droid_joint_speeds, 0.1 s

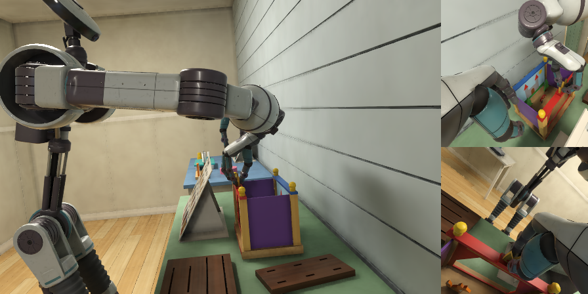R joints 95 24 -96 86 122 -95 -119, 572 0 997, -6 10 -99, -100 2 6, 1, tips 21 46 153, 30 67 155, 6 68 154. L joints 125 70 -121 122 -92 37 -150, 584 215 1102, -13 -26 -96, -89 45 0, 38, tips 21 -29 153, 30 -87 154, 6 -87 155. Torso joints 541. Base. Camera 474 -1225 1252, 4 99 -11, 100 -5 -9

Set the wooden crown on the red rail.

[0.00, 0.00, 0.00, 0.00, 0.00, 0.00, 0.00, 0.98, -0.010, -0.071, 0.020, 0.001, 0.053, 0.020, 0.000, 0.031, 0.010, 0.00, 0.00, 0.00, 0.00, 0.00, 0.00, 0.00, 0.68, 0.000, 0.000, 0.000, 0.000, 0.000, 0.000, 0.000, 0.000, 0.000, 0.000, 0.000, 0.000, 0.00]
